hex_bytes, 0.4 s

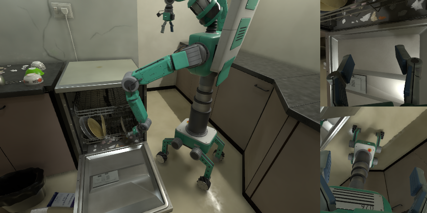R 63 139 1343, 0 100 0, 59 0 81, 116. L -184 863 948, -51 80 31, 81 33 49, 70. Base. Camera 1103, 2 52 85, 100 -5 0

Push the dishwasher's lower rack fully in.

done
